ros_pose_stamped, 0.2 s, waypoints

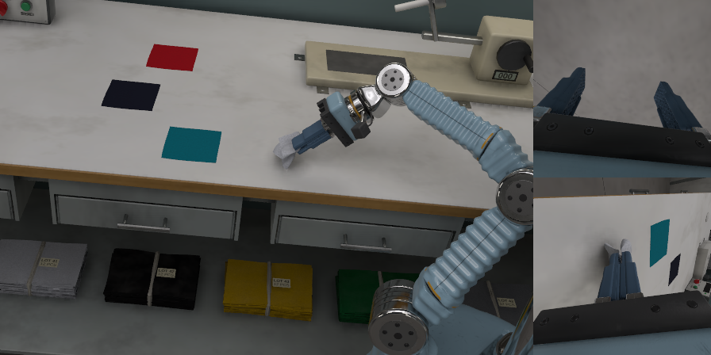R 45 -529 903, 60 -46 -65, 51 -41 76, 3. L 424 203 956, 0 0 -100, 0 100 0, 94. Camera 981 214 1768, -59 -51 -63, -72 69 11
right_pose: {position: {x: 0.0448, y: -0.5288, z: 0.9034}, orientation: {x: 0.818, y: 0.398, z: 0.183, w: 0.373}}
right_gripper: {position: 0.0030}
left_pose: {position: {x: 0.4243, y: 0.2027, z: 0.9562}, orientation: {x: 0.000, y: -1.000, z: 0.000, w: 0.001}}
left_gripper: {position: 0.0940}

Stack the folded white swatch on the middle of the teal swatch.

right_pose: {position: {x: 0.0689, y: -0.5594, z: 0.9109}, orientation: {x: 0.818, y: 0.396, z: 0.183, w: 0.375}}
right_gripper: {position: 0.0034}
left_pose: {position: {x: 0.4244, y: 0.2023, z: 0.9564}, orientation: {x: 0.000, y: -1.000, z: 0.000, w: 0.000}}
